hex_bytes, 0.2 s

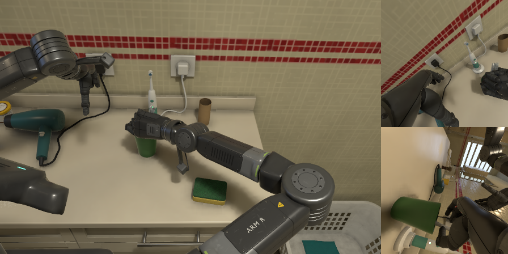R -120 640 666, -24 43 87, -97 -10 -21, 18, tips 17 24 107, 17 69 108, 6 44 73, -10 42 63, -22 40 57. L -253 520 635, 0 100 0, 2 0 -100, 96, tips 15 12 123, 21 -106 124, 4 -106 125, -13 -107 122, -28 -104 102. Camera 759, 3 70 71, 100 -4 0

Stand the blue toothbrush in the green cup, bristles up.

7FF7FF7E5800800800D06800800800800800800800800800800802810800800800800800800800800800000800800800800800800800800800800800800800800800
